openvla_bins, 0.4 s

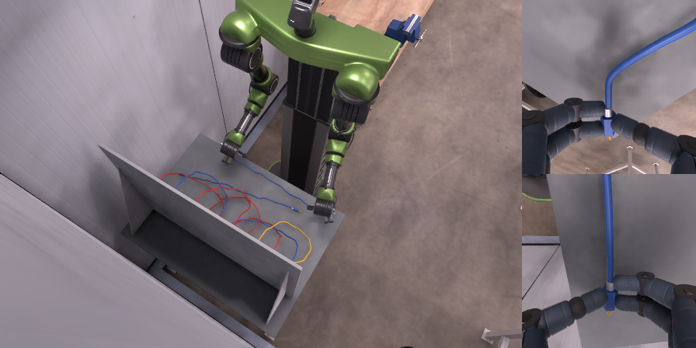R -164 -86 2046, -24 38 89, -42 79 -45, 5, tips 0 -10 126, 12 12 130, -12 12 130. L 325 197 1898, 28 51 81, -1 -85 53, 5, tips 0 10 125, 12 -12 130, -12 -11 130. Base. Camera 2692, -3 -42 -91

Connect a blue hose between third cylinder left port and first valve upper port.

133 120 97 102 108 110 0 128 128 128 128 128 128 128 128 128 114 115 98 108 145 166 0 128 128 128 128 128 128 128 128 128 128 128 128
